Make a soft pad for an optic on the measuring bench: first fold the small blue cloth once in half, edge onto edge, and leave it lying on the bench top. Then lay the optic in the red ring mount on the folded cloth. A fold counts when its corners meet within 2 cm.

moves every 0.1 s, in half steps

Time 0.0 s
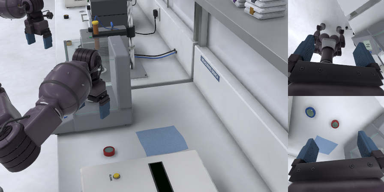C529 R456664512500600500415500553094e420641437 L383653636501600500584499446094e306622673

hold
R508500503500496500500
R519502509500492500500
R542504518500484502500
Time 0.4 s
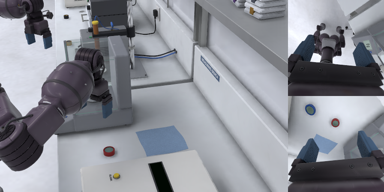C529 R458664513500600500413500550094e422641438 L383653636501600500584499446094e306622673

R562506529497476504500
R579508540498468502500
R586512545500464502500
R588516545500464500500
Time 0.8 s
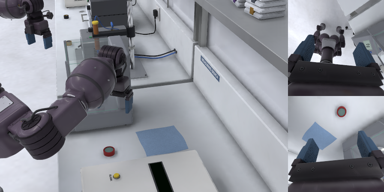C529 R475666521497600499404498528094e434640447 L383653636501600500584499446094e306622673

R588524545500464500500
R589532543500462498500
R587542541502462498500e543490553
R582550534502464498500
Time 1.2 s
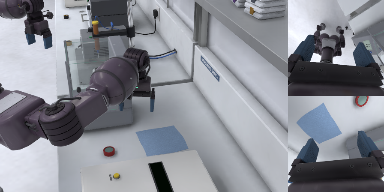C529 R493673530497600499400497501094e445639459 L383653636501600500584499446094e306622673

R579558528503464496500e536510544
R574562521503464496500e533516539
R568566516503468496500
R553558510501474496500
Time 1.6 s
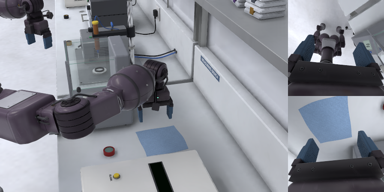C529 R508686534499600500403499477094e452640468 L383653636501600500584499446094e306622673

R538542506501482496500
R520524501500490498500
hold
hold
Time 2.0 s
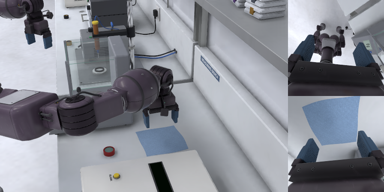C529 R512691534500600500404500471094e454640471 L383653636501600500584499446094e306622673

R500502500500500498460
R502510502502500500460
R501522504502500500460
R501540510
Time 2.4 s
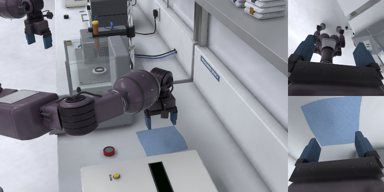C529 R512694535500600501404500471076e454640472 L383653636501600500584499446094e306622673

R500554512500500498469
R501556510
R501550506
R501540504
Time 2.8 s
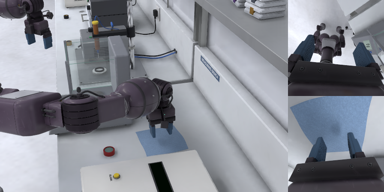C529 R512705537501600500404501471052e456641474 L383653636501600500584499446094e306622673

R502532502
R500522500
R500514500
R500506500
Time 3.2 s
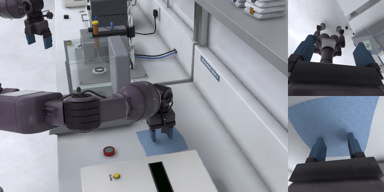C529 R512709537501600501404501471052e456641475 L383653636501600500584499446094e306622673

hold
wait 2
R500502500
R500506500
R500510500
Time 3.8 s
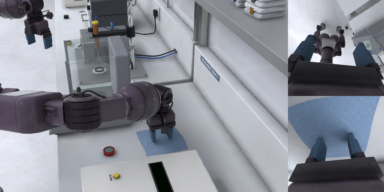C529 R512710537501600501404501471052e457641475 L383653636501600500584499446094e306622673

R500510500
R500510500
R500510500
R500510500
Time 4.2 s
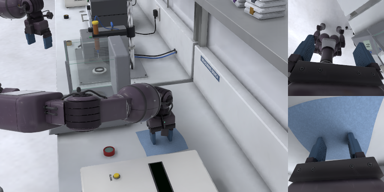C529 R512712537501600501404501471052e457641476 L383653636501600500584499446094e306622673

R500510500
hold
R500512500
hold
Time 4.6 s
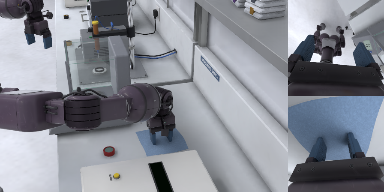C529 R512712537500600500404500471052e457641477 L383653636501600500584499446094e306622673

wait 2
R500510500500502500500
R500510500500502502500
hold
R500508498
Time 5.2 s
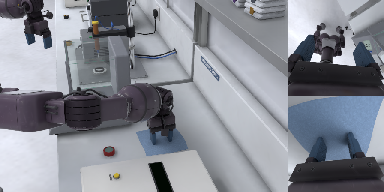C529 R512712537499600500404499472052e457641477 L383653636501600500584499446094e306622673

hold
R500510498
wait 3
R500510498500500502492
hold
R500510498500500500490
hold
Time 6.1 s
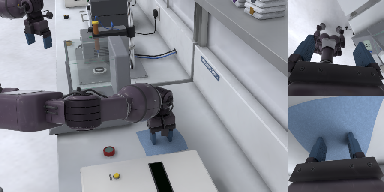C529 R512712537499600500404499472052e457641477 L383653636501600500584499446094e306622673

R500510498500500502490
R500510498500500502490
R500510498500500500490
R500510498500500500490
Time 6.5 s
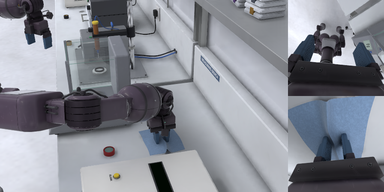C529 R512712537499600500404500471027e457641477 L383653636501600500584499446094e306622673

R500510498500500502490
R501512496500500502490
R501512496500500500492
R500510498500500500493
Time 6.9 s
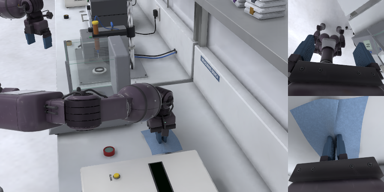C529 R512712537499600500404499471008e457641477 L383653636501600500584499446094e306622673

hold
R498512500
hold
hold
hold
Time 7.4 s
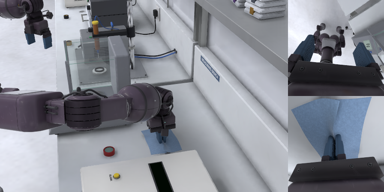C529 R512712537500600500404500471004e457641477 L383653636501600500584499446094e306622673

R500498500
R500490498
R500472498500500500495
R498452498
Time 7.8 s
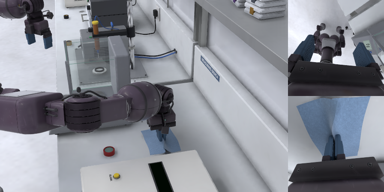C529 R512708537499600500404499471003e457641476 L383653636501600500584499446094e306622673

R500442502
R502444502
R502450500501500496500
R504458501502500488500
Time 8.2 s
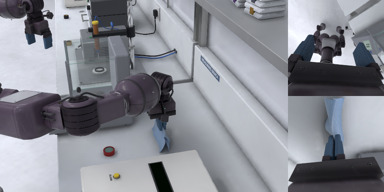C529 R512697537502600501404502471002e456642473 L383653636501600500584499446094e306622673

R506472503505500481500
R510488503508500473500e485498476
R512496504509500467500
R512498502511500465500
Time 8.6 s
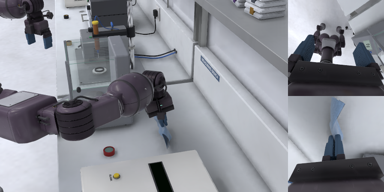C529 R514694538519598505406520472002e453642468 L383653636501600500584499446094e306622673

R512496502511498465500
R512498502511498465500
R510498503511500463500
R510498503511500463500
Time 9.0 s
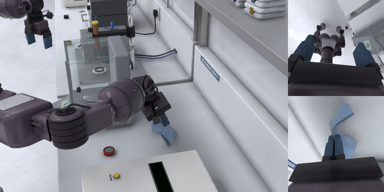C529 R517693539544589513415545474002e449644462 L383653636501600500584499446094e306622673

R510496503511500465500
R508496503509500467500
R500506500508500473500
R488516496507498479500
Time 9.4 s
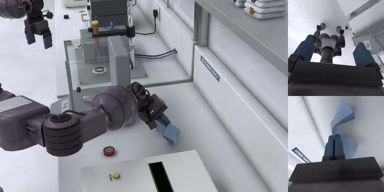C529 R517694539564574519429567479002e445646457 L383653636501600500584499446094e306622673

R477528493504500488500
R467538489501500496500
R462542486
R458540486499500504500e486500486
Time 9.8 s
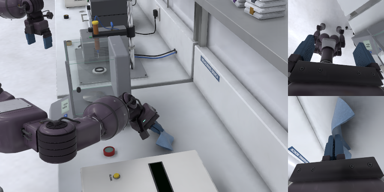C529 R511700537567572520432570479002e442649453 L383653636501600500584499446094e306622673

R456536485499500506500
R456534485497500508500
R461530488497500508500
R465526489497500508500
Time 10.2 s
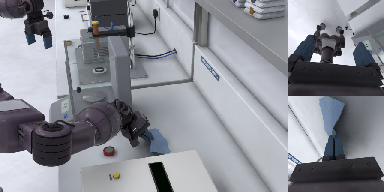C529 R502707534564575519428566478002e439649450 L383653636501600500584499446094e306622673

R475518492497500506500
R484510496499500504500
R492504499
R496502499500500502500
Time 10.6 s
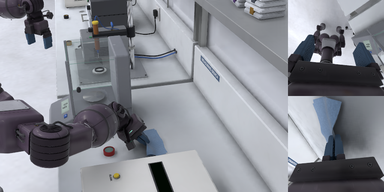C529 R498710533561577518426564478002e438649449 L383653636501600500584499446094e306622673

R500500500
hold
R500500500500500500514
R500500500
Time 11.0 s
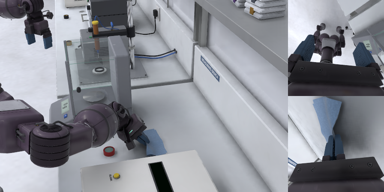C529 R498710533561577518426563478002e438649449 L383653636501600500584499446094e306622673

hold
hold
hold
R494494499499500504500
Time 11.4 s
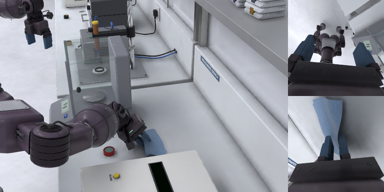C529 R498710533561577518426563478016e438649449 L383653636501600500584499446094e306622673

R488488496497500508500
R479480493496500514500
R469474489493500521540
R458472484492500527540
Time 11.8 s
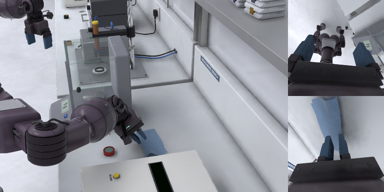C529 R493705531551585515419553475016e436647448 L383653636501600500584499446094e306622673

R449472478491500531540e481506481
R440476471489500533540e479510481
R434480468489500535540
R432482466489500537530
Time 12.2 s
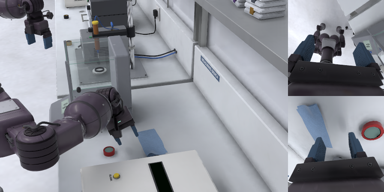C529 R480700525529595509409530472057e432647444 L383653636501600500584499446094e306622673

R432482466489500537500
R434482466489502535500
R440482471491502533500e486518486
R455488477492500525500e490526488
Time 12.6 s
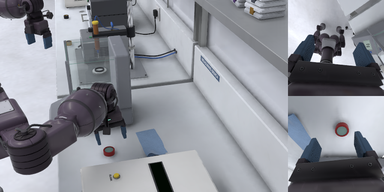C529 R467696519506600502404506471080e428647441 L383653636501600500584499446094e306622673

R472492484495500518500
R487496494
R494498499
hold
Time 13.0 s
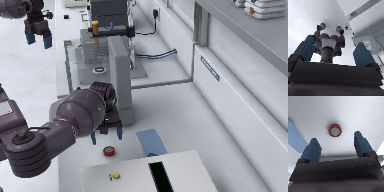C529 R464695517500600501404501471080e427649440 L383653636501600500584499446094e306622673

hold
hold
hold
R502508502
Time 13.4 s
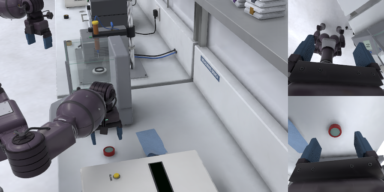C529 R464696517500600500404501471080e427649440 L383653636501600500584499446094e306622673

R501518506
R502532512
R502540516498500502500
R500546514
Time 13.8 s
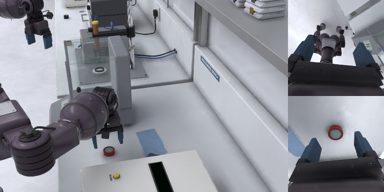C529 R465703520500600499404499471080e429649442 L383653636501600500584499446094e306622673

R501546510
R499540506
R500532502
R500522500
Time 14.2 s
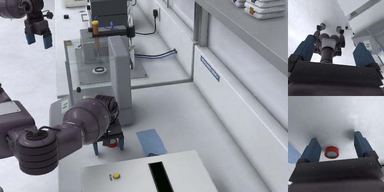C529 R464711521499600499404499471080e432650443 L383653636501600500584499446094e306622673

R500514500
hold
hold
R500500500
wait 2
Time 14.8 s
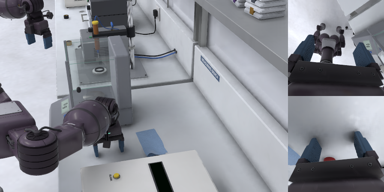C529 R464712521500600499404499471080e432650443 L383653636501600500584499446094e306622673

R500490500
R500480502
R499466506502500500500
R500458514506500501500e500494500
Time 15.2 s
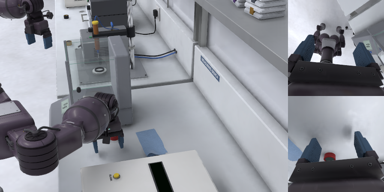C529 R464708522500600500404500471080e431650443 L383653636501600500584499446094e306622673

R501464533512502502500
R503476551518502505500
R506488570523504507500
R506496582527504508500
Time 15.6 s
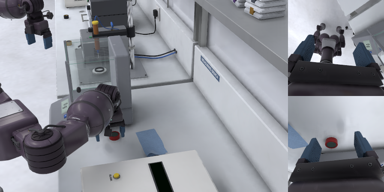C529 R465702534496599514404500473080e435651446 L384653636501600500584499446094e306622673

R506500582529504506500
R505504574527504506500
R504516557521504505500
R502528539514502504500
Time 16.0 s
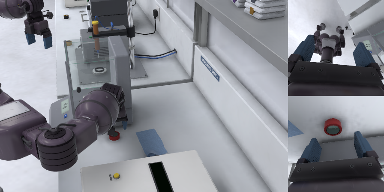C529 R466704548492595531403500476080e442654452 L383653636501600500584499446094e306622673

R501534518508502501500
R501532504e502496502
R500524500
R500516500
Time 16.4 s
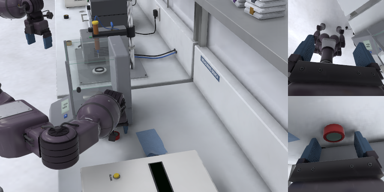C529 R466710549492594533403500476080e443654453 L383653636501600500584499446094e306622673

R500508500
hold
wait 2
R500500500500498500460
R500500500500498500460
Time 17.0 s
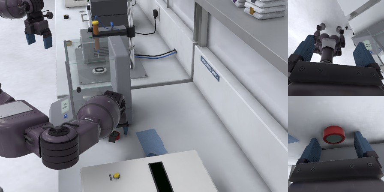C529 R466711549492594533403500476080e443654453 L383653636501600500584499446094e306622673

R500500500500500500460
hold
R500500500500500500460
R500500500500500500472
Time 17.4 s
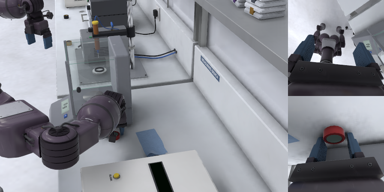C529 R466711549492594533403500476051e443654453 L383653636501600500584499446094e306622673

hold
hold
hold
hold
R500488498
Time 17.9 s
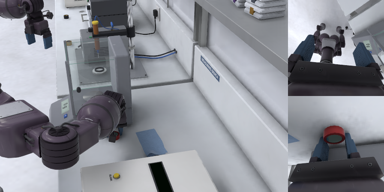C529 R466711549492594533403500476040e443654453 L383653636501600500584499446094e306622673

R501476496
R507460493
R516452490500502502500
R539456483
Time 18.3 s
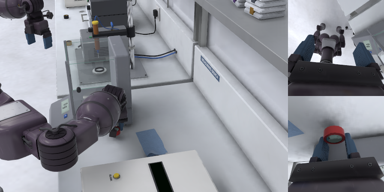C529 R468703548492594533403500477040e442654452 L383653636501600500584499446094e306622673

R562468479500502500500
R587480474500504500500e509494509
R601490474500506500500e516492516
R603496473e519494521
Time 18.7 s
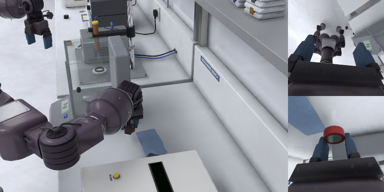C529 R485698543492594534402499479040e444654454 L383653636501600500584499446094e306622673

R595504473500504498500e519492523
R576518479498504498500e517496521
R555530486e515500518
R532536490
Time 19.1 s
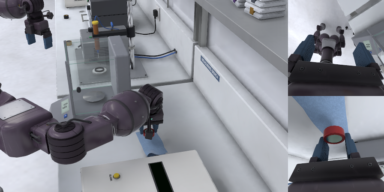C529 R501702538493594533402499481040e447653458 L383653636501600500584499446094e306622673

R515540494
R504532499
R500518498
R500506498
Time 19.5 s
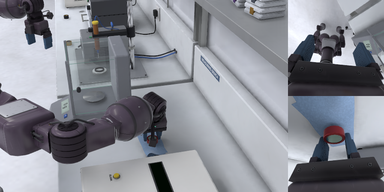C529 R503708538493594533402500481040e448654459 L383653636501600500584499446094e306622673

R500502500
hold
hold
R500500500
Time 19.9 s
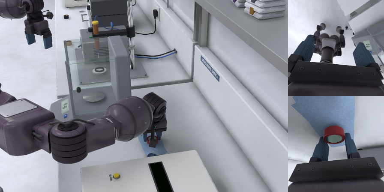C529 R503708538493594533402500481040e448654459 L383653636501600500584499446094e306622673

R500504500
R500508500
R500510500
R500510500
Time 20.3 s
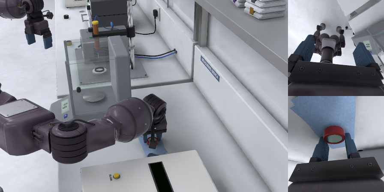C529 R503710538493594533402500481040e448654459 L383653636501600500584499446094e306622673

R500510500
R500510500
hold
R500500500
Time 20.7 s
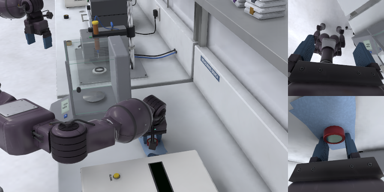C529 R503711538494594533402500481040e448654459 L383653636501600500584499446094e306622673

hold
R500500500
hold
hold
hold
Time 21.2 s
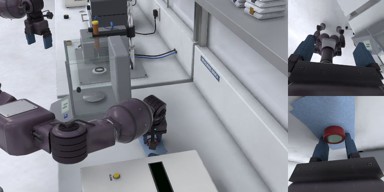C529 R503711538494594533402500481040e448654459 L383653636501600500584499446094e306622673

R500500500500500500520
hold
hold
hold
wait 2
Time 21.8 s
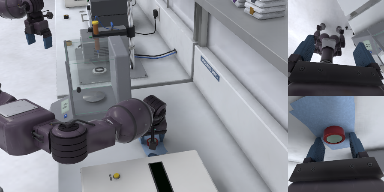C529 R503711538493594533402500481060e448654459 L383653636501600500584499446094e306622673

hold
hold
R500496500
R500490500
R500480498
